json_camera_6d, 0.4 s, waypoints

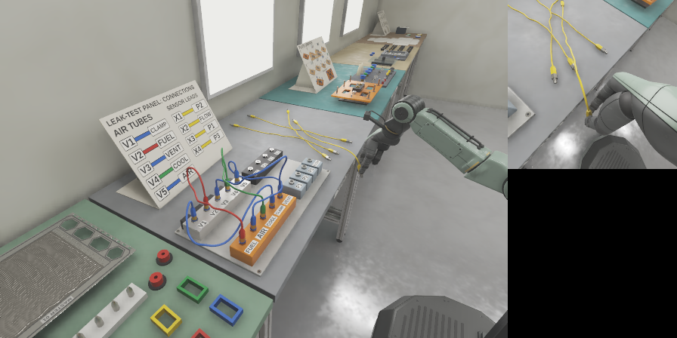R 389 -3 1011, -34 90 28, 24 -21 95, 0, tips 17 41 148, 22 66 150, 8 54 76, -13 51 68. Base. Camera 1410, -2 -84 -55
{"arm": {"position": [0.389, -0.003, 1.011], "rotation": [-0.910, -0.389, 0.145, 0.239, -0.205, 0.949], "gripper": 0.000, "thumb": [0.017, 0.041, 0.148], "index": [0.022, 0.066, 0.150], "middle": [0.008, 0.054, 0.076], "ring": [-0.013, 0.051, 0.068]}, "base": [0.000, 0.000, 0.000]}

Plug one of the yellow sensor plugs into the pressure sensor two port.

{"arm": {"position": [0.382, -0.095, 0.976], "rotation": [-0.873, -0.484, -0.056, 0.104, -0.297, 0.949], "gripper": 0.000, "thumb": [0.025, 0.068, 0.138], "index": [0.027, 0.038, 0.138], "middle": [0.008, 0.054, 0.076], "ring": [-0.013, 0.051, 0.067]}, "base": [0.000, 0.000, 0.000]}
